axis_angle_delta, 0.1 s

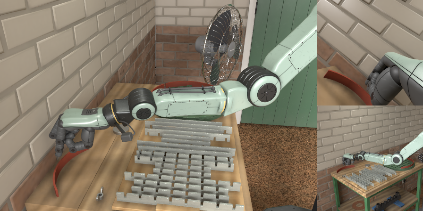R 938 36 47, 55 -4 -84, 83 -6 55, 0, tips 27 53 96, 23 58 149, 8 52 90, -14 49 80. Base. Camera 776 733 514, -14 -88 -44, -99 16 -1

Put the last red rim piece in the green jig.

position: 0.1 0.0 0.0; thumb: 0.0 0.0 0.0; index: 0.0 0.0 0.0; middle: 0.0 0.0 0.0; ring: 0.0 0.0 0.0
base: 0.0 0.0 0.0
